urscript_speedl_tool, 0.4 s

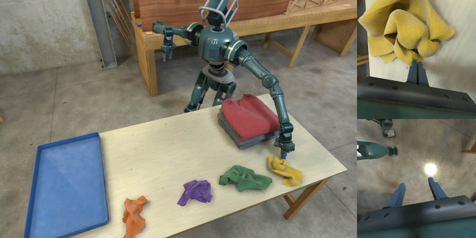R -88 853 1551, -7 100 -6, -63 -9 -77, 60. L 660 1118 796, 12 93 -34, -34 36 87, 2. Base. Camera 1938, 0 70 71, 100 0 0

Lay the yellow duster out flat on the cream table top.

speedl(in_tool([0.000, 0.000, 0.000, 0.00, 0.00, 0.00]), a=5) # right
rq_move(117) # right
speedl(in_tool([0.006, -0.017, -0.046, 0.02, 0.01, -0.01]), a=5) # left
rq_move(255) # left
set_base([0.000, 0.000, 0.000])
